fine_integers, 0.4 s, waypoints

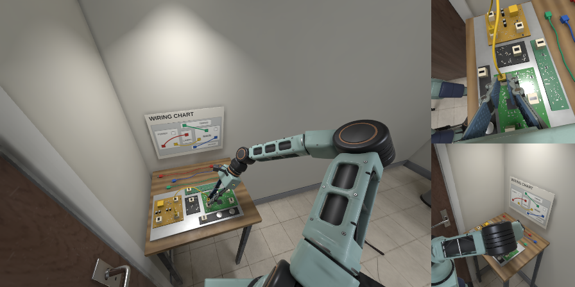R 411 155 79, -20 54 -82, 95 32 -1, 17. Base. Camera 7 135 718, 80 0 -60, 0 -100 0
41117,15507,7923,-15183,-21096,-4607,1687,0,0,0

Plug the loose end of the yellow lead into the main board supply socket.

40765,15822,7202,-16094,-20881,-4675,0,-5,-15,0
